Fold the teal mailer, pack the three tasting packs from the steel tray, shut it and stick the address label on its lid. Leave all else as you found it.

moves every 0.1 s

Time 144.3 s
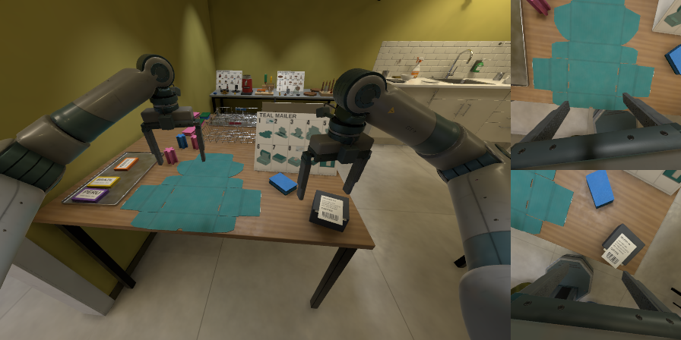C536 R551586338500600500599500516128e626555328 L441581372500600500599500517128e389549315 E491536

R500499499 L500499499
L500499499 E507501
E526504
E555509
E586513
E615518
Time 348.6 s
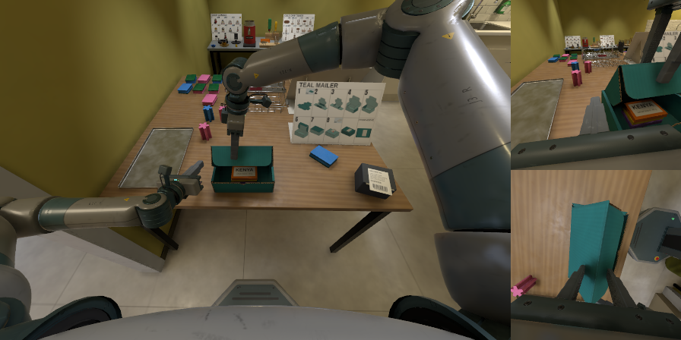C550 R484612365487599500501500400052e569518338 L450624364517538591598487487000e356587286 E500550

L494490519481507492500
L496490518481507492500
L500490517481507492500
L504490516481506492500
L508491515481506492500
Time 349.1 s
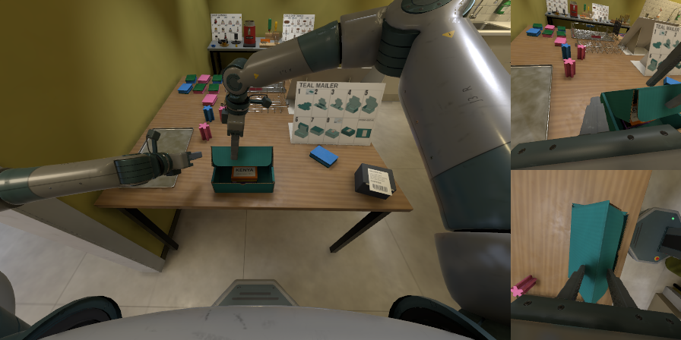C550 R484612365487599500501500400052e569518338 L448621372531559575594471484000e351570286 E500550

L509491515481507492500
L510491515481507493500
L511490515481507493500
L514491514481507493500e513477524
L517492513481506492500
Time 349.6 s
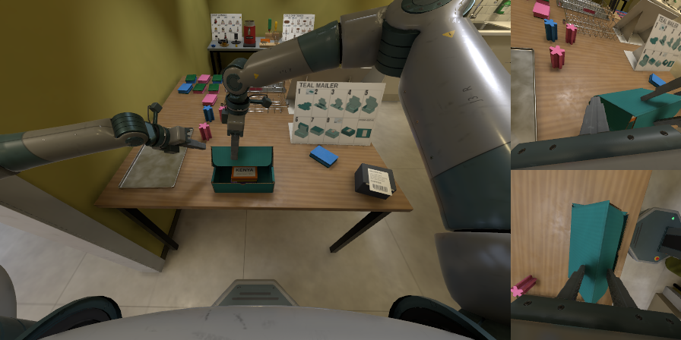C550 R484612365487599500501500400052e569518338 L452617379545573552588456485000e354559293 E500550

L523494510482506492500
L528496508482506492500
L531497507482507493500
L532498506482506493500
L533500504483506493500e530505532
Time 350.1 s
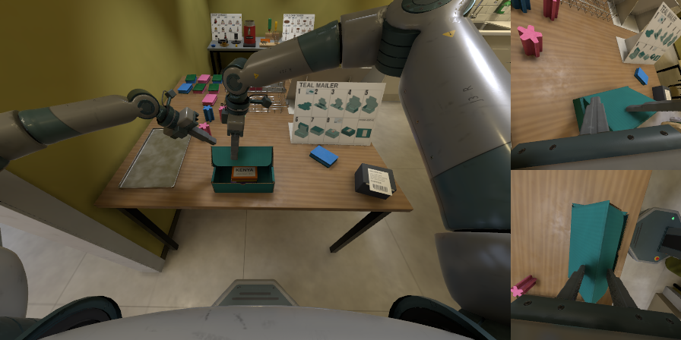C550 R484612365487599500501500400052e569518337 L463616384558577526581442491000e364557306 E500550

L534503501484506493500
L535504498485505494500
L535506496487505495500
R502502500 L533507495490504496500
L530509496493503497500
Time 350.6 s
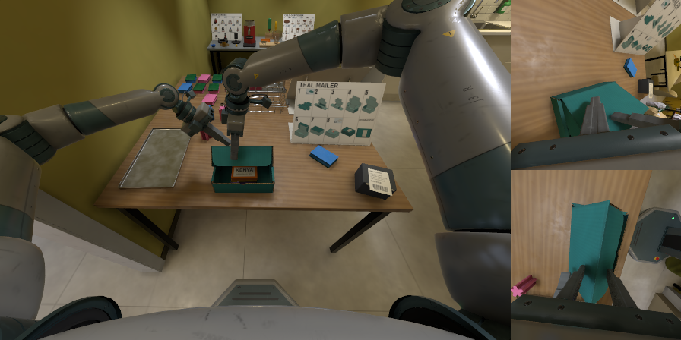C550 R484612365486599500501500400052e569518337 L478618383566575504575434498000e376561318 E500550

L525507497496501498500
L520505497
L513502498
L507501498
L504500499
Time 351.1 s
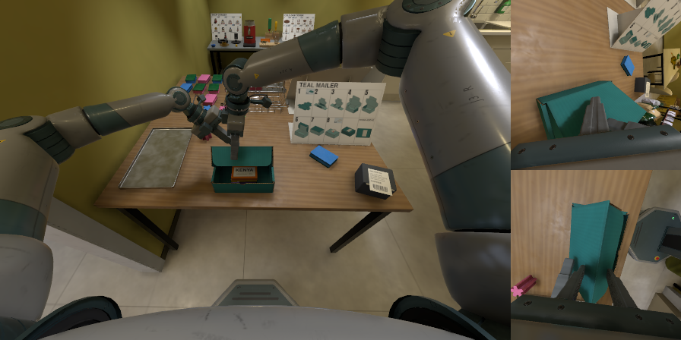C550 R484612365486599500501500400052e569518337 L485620383567574501574433500000e381563321 E500550

hold
hold
L501499499
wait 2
R502504498502500500500 L500501496
R502506497505500500500 L500503492e497499498
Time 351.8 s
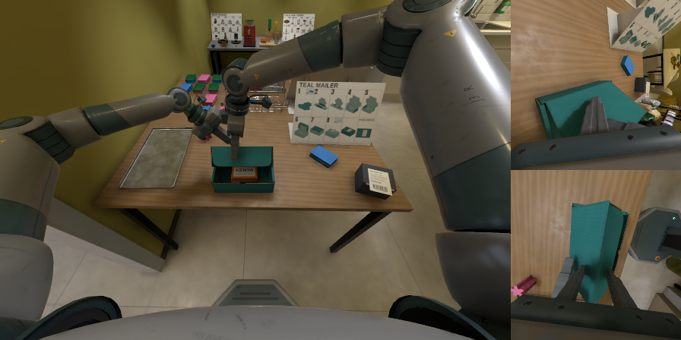C550 R484613364486599501501501400052e569517337 L486621382567574501574433500000e381563321 E500550

R502508494508500500500 L499505490
R502509492509500500500 L499504491
R502510491510500500500 L500504492
R502510492511500500500 L500505492
R501511492512500500500 L500505493
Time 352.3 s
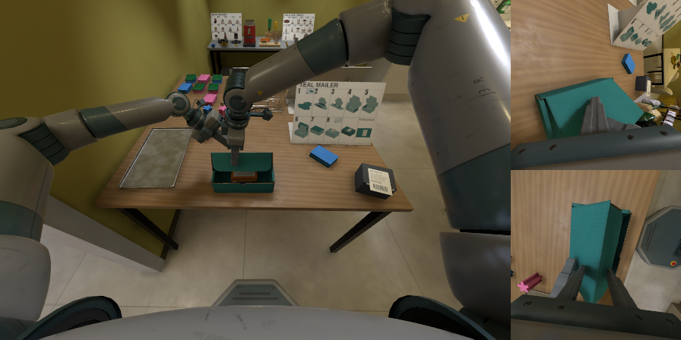C550 R484617361486598516501516401052e568512335 L485622379568574501574432500000e379563319 E500550

R501511492512500500500 L501505493
R502510493512500499500 L501506494
R502509493511500499500e484491497 L501506494
R502507494509500500500 L501505495
R502505495506500500500 L500505496
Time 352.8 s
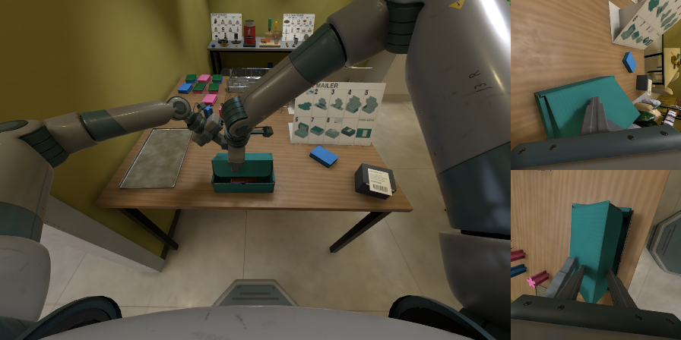C550 R484621359486594532501532405052e563508333 L486625377568574501574432500000e379564319 E500550

R502504497504500500500 L500504496
R502502498
R502501498502500500500 L500503498
hold
hold
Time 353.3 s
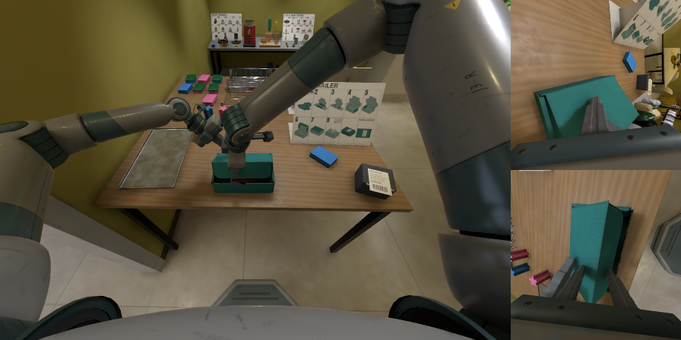C550 R484622358485593535500535406052e561508333 L486625377568574501574432500000e378565319 E500550

R501500499
hold
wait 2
R501503499502500499500 L500503498
R501505498504500499500 L500504497
R501508497507500500500e489504501 L500505497
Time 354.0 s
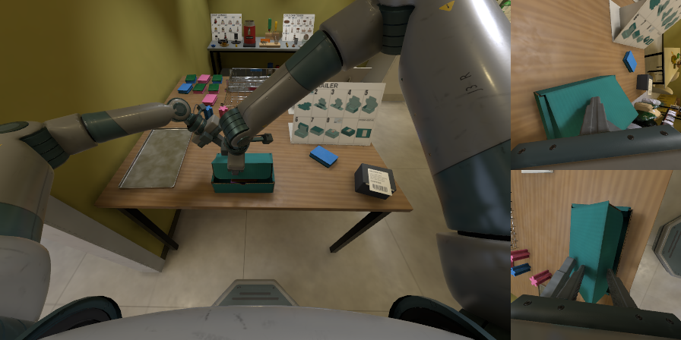C550 R484623358486592538501538407052e560508334 L486626377568574501574432500000e378565319 E500550

R501510496509500500500 L500506497
R501510496509500500500 L500506497
R501509496509500500500 L500506498
R501508497508500500500 L500506498
R501507497507499500500 L500506498
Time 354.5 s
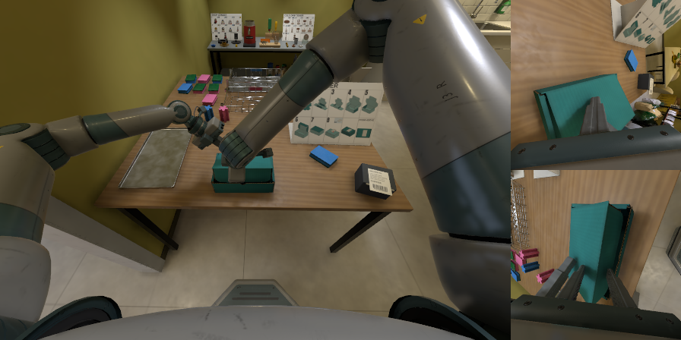C550 R484627356486586550500550413052e555511335 L486628376568574501574432500000e378566318 E500550

R501505498506499500500
R501503499505500500500 L500504499
R501502499
hold
hold
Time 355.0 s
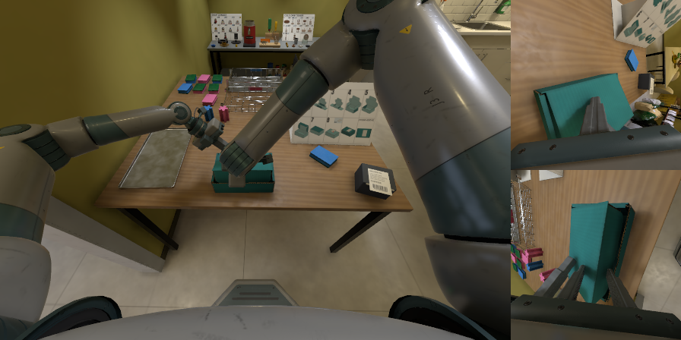C550 R484629356486583554501555416052e553514336 L486628376568574501574432500000e378566318 E500550

hold
R502496498e500496498
R502493495
R502488493
R502485491 L501502499
R504482489500499501500 L501503498
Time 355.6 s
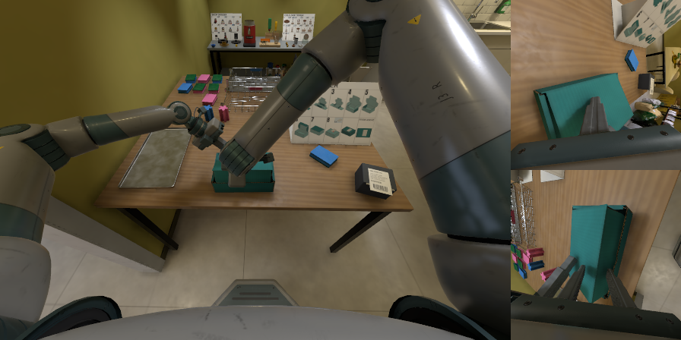C550 R485625354486583554500555416051e553511334 L486628376568574501574432500000e378566318 E500550

R507479487500499502500e511483494 L501504498
R513477487499498503500 L501505498
R518476487499497505479 L501507497
R523479490498496507500 L501509497
R527482494498495509500 L501509497
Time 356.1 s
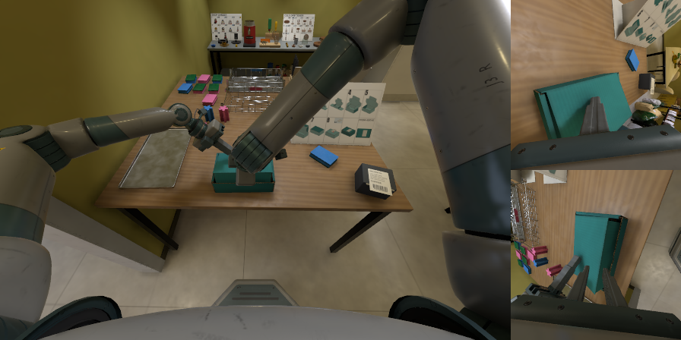C550 R490616349480583553500554416030e565504332 L486630376568574501574432500000e378567318 E500550

R531486497498495510500e568501494 L500509497
R534489499498494511500e580513493 L500509498
R536490499498494511500e592529490 L500509498
R538492499497493511500e601543484 L500509498
R539494501497493512500e602550475 L500508498
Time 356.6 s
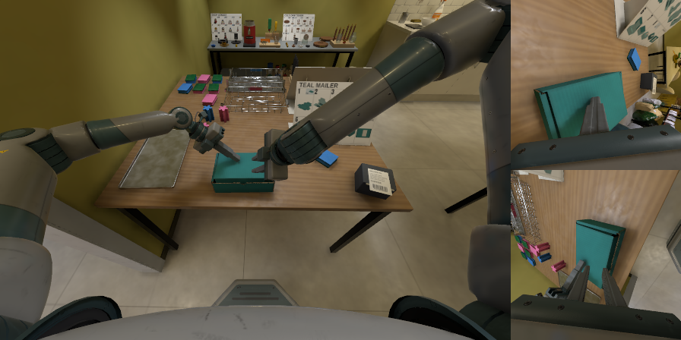C550 R504611348462580547500551414030e600511328 L485632375568574501574432500000e378568318 E500550

R541496503497493513500 L500507499
R542499504498493513500e588544457 L500506499
R543501505498493513500e577537451 L501506499
R544503506497493512500e567532449 L501506500
R543502507497493512500e554522450
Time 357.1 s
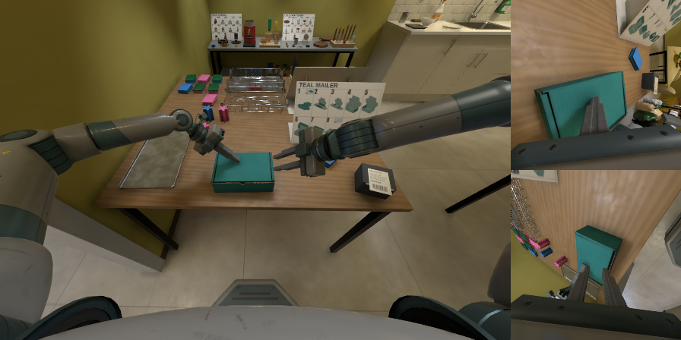C550 R523611351443573538500547412030e638529310 L485634375568574501574432500000e378569318 E500550

R539501505498494511500e542515455
R536502503498494510500e531507462
R530502503498495509500e521503471 L500505499
R526502506499496508500
R524503507499497507500
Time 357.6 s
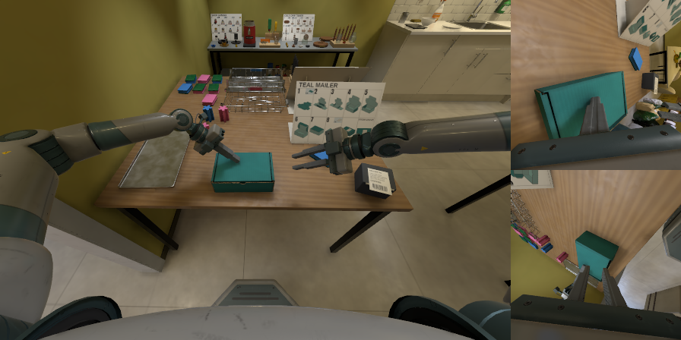C550 R538612353429564530501543410030e652533293 L485634375568574501574432500000e378569318 E500550

R525504505499496507500
R524504502499496507500
R517502499
hold
hold
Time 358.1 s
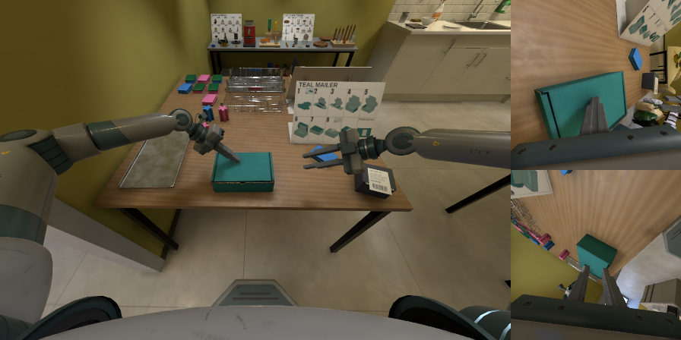C550 R547613355423558527501543410030e659545284 L485634375567574501574433500000e377569318 E500550

hold
hold
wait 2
R499500500
R498500500
hold
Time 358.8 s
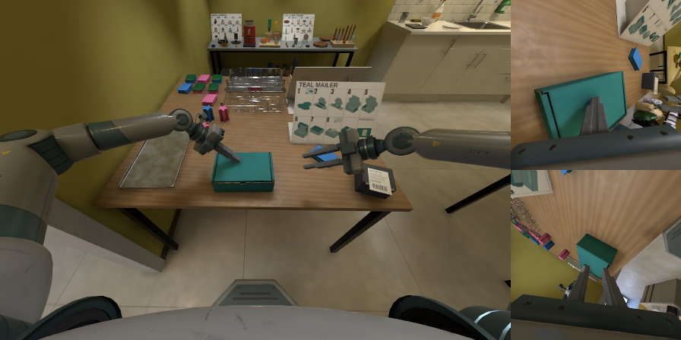C550 R546613355423558527501543410030e659545284 L485634375568574501574432500000e377569318 E500550

hold
hold
L501500499500500501500
L501495499500500502500
L502490500500500505500
L502486500500500509500e511476512
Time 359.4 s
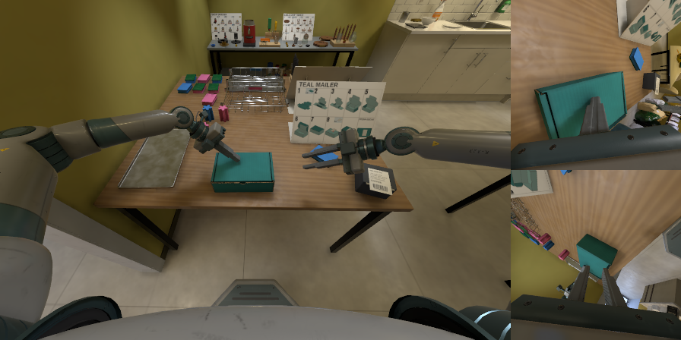C550 R546613354423559527501542409030e659545284 L485632375565576501576435500000e378568318 E500550

L504484501500500514500
L505483502500500518500
L505484502500500520500
L505485503500500520500
L505487503500500520500
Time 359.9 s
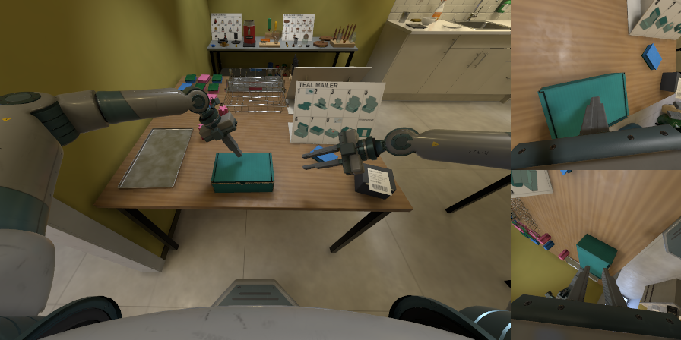C550 R546614354423558527501542409030e659545284 L488626376543591500591457500000e388553327 E500550

L506488503500500519500
L506490502500499519500e543470519
L507491502501499519500
L507493500501500518500
L507494500500500516500
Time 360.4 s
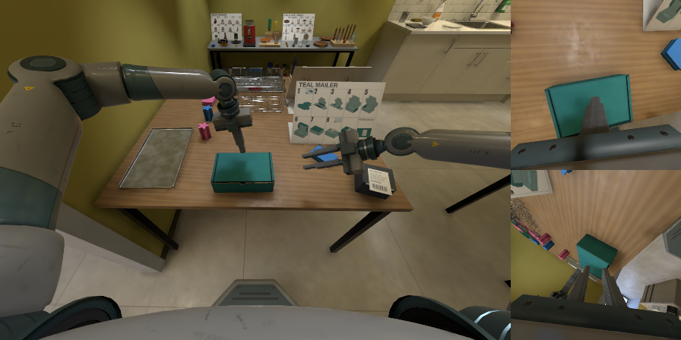C550 R546614354423558527501542409030e659545284 L491622377516599501599484501000e406540335 E500550

L505495499500500511500
L502496499500500507500
hold
hold
hold
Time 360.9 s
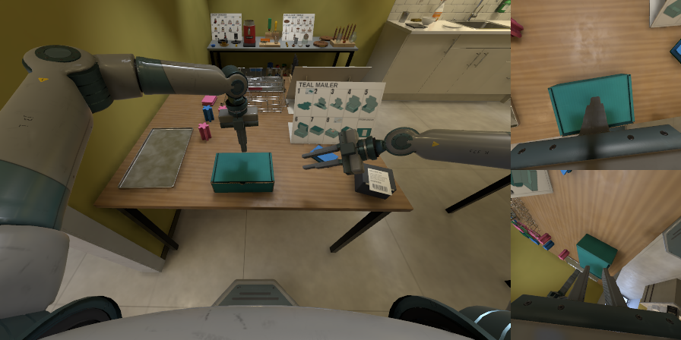C550 R546614354423558527501543409030e659545284 L492621377507600500600493501000e414536337 E500550

hold
hold
hold
L499500499
L498500499
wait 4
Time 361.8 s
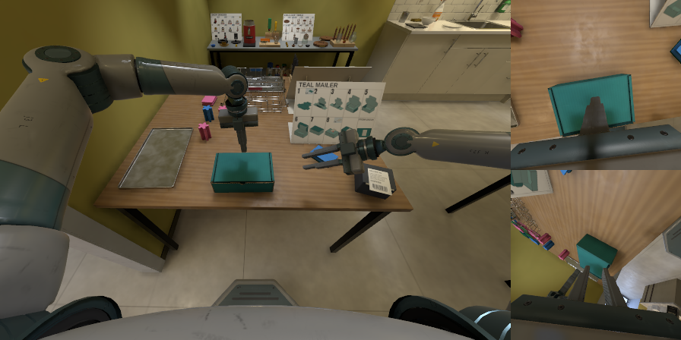C550 R546614354423558527501542409030e659545284 L492621377507600500600493501000e413537337 E500550

R499499499500500501500
R498500500499502502500
R497501501498504503500
R495502502497506505500
R494503503495509508500
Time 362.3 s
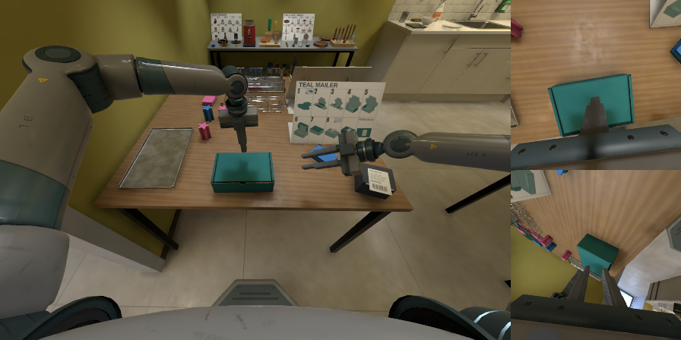C550 R545614355422556529495540408030e659546284 L492621377507600500600493501000e413537337 E500550

R493504504494512510500
R494505505493514512500e501516500
R494505506492516515500
R496506506490518517500
R498507506489520519500
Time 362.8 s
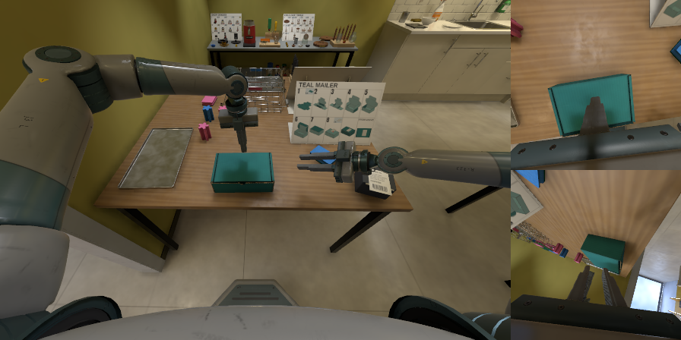C550 R543617358420543541466523409030e659553283 L492622377507600500600493501000e413537337 E500550

R501507507488522521500e501524495
R504508506487524523500
R507506505487525525500
R512508504486525526500
R519509503486526528500e502526489
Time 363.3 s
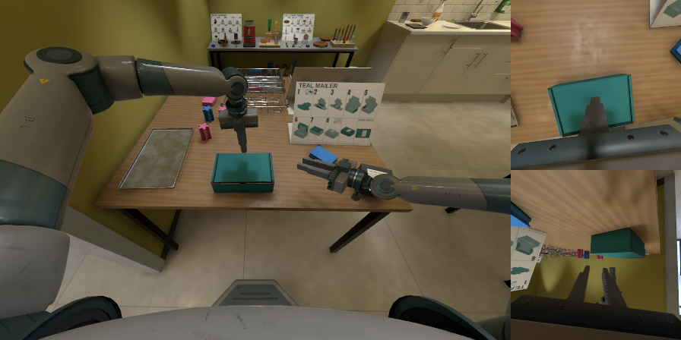C550 R547622361426526562433487427030e660563280 L492622377507600500600493501000e414537337 E500550

R525509501486527529500
R530509498487528530500
R534510495488528531500
R539511491489527531500
R543511487491527531500
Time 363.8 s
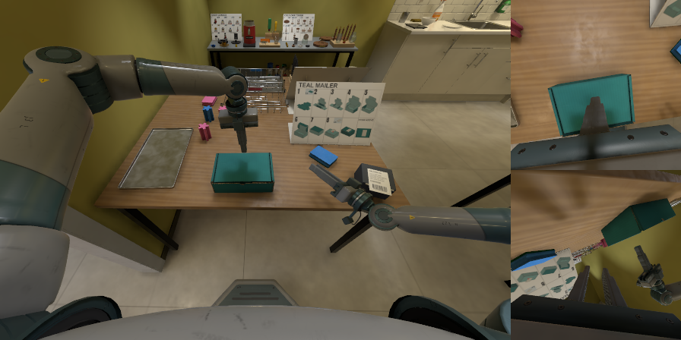C550 R562627360449511585427441464030e661573273 L492622378507600500600493501000e413537337 E500550

R548511483492527531500
R550511479494527530500
R551510475495527529500
R551509472497526528500
R551509469498525526500
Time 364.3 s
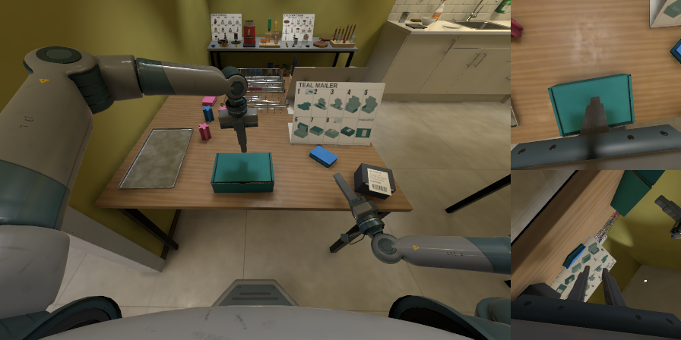C550 R584632350483504599454411496030e663580264 L492622378507600500600493501000e413537337 E500550

R549508467500523524500
R547506466501522522500
R544504466503521520500
R540503466503519517500
R535502467504517515500
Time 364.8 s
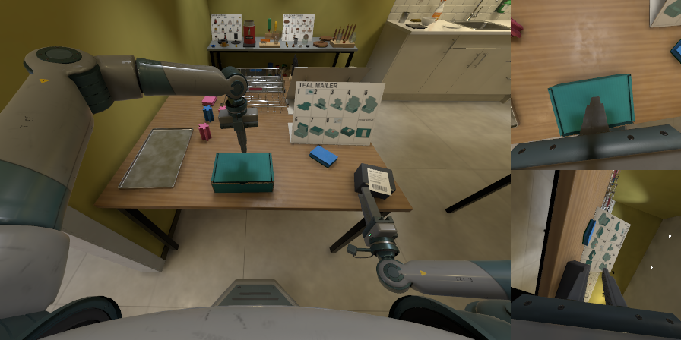C550 R604634335514502599484401504030e663584257 L492622378507600500600493501000e413537337 E500550

R531500470504515512500
R526499473504513510500
R521499478503510508500
R515499482502508506500
R510499487502506504500
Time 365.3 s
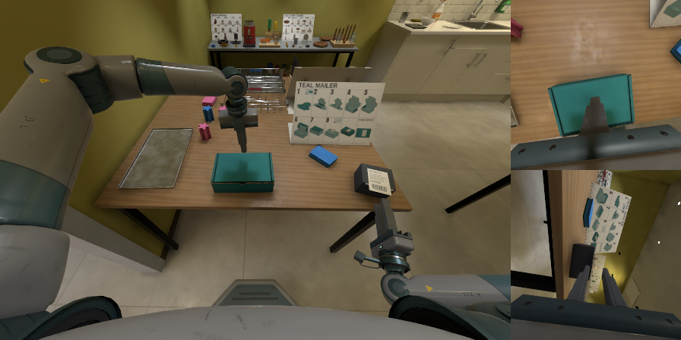C550 R615634325530500596499400501030e664585253 L492622378507600500600493501000e413537337 E500550

R505499492
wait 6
R499498499
hold
hold
hold
R501500506
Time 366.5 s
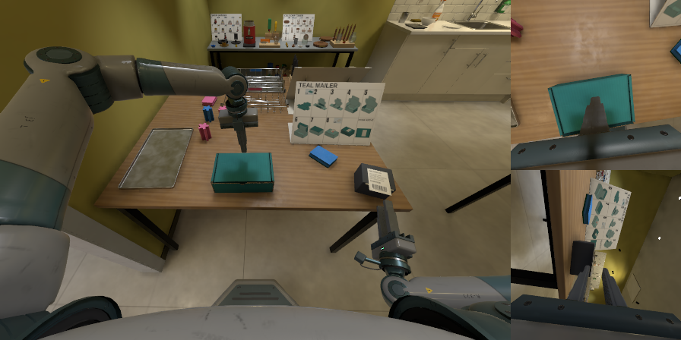C550 R616634324532500595500400500030e663586253 L492622378507600500600493501000e414537337 E500550

R504502512
R506503517
R508504518
R508503518
R507502519
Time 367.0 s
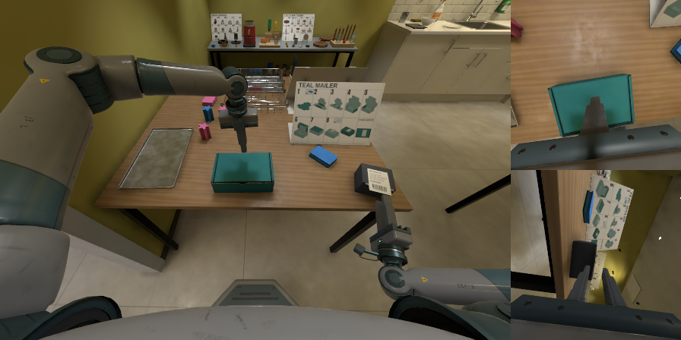C550 R619636331532500595500400500030e664585254 L492622378507600500600493501000e414537337 E500550

R506501518
R505501518
R504501515
R504500513e500497507
R503499512
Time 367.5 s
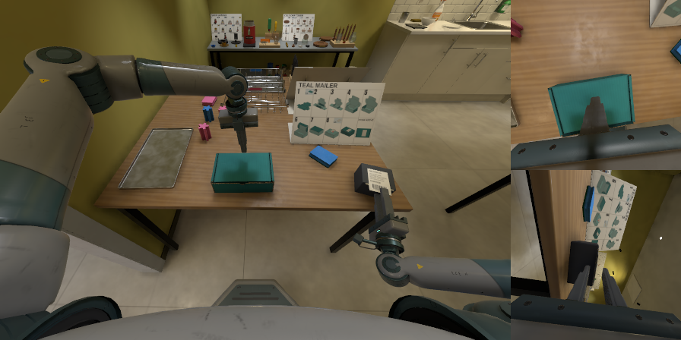C550 R621637339532500595500400500030e663584256 L492622378507600501600493501000e413537337 E500550

R502498510
R501498506
hold
hold
hold
R499499500500500500470
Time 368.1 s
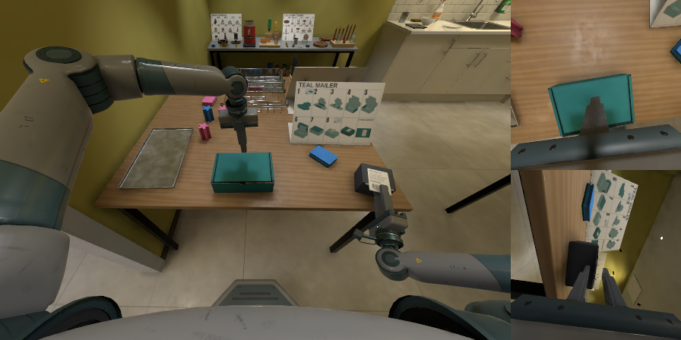C550 R622637342532500595500400500030e663584257 L492622378507600501600493501000e413537337 E500550

hold
hold
hold
hold
hold
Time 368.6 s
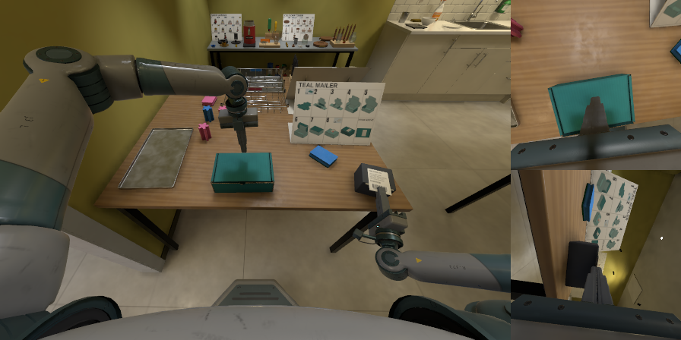C550 R622637342532500595500400500000e663584257 L492622378507600501600493501000e413537337 E500550

R499496499
R498494498
R498492498
R499492498
R499491499
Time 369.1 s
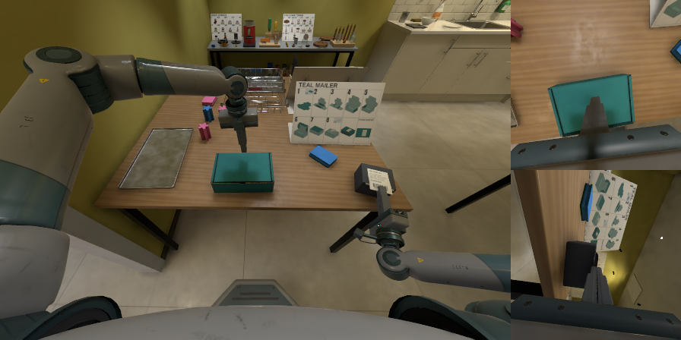C550 R622635341532500595500400500000e664583256 L492622378507600500600493501000e413537337 E500550

R500491500
R500491501
R500490500
R500490500
R499491499
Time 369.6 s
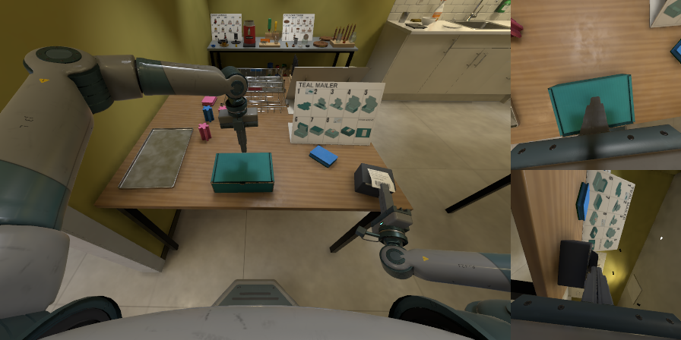C550 R622631342532500595500400500000e665580255 L492622378507600500600493501000e413537337 E500550

R499494499
R499496499
hold
hold
R499498499
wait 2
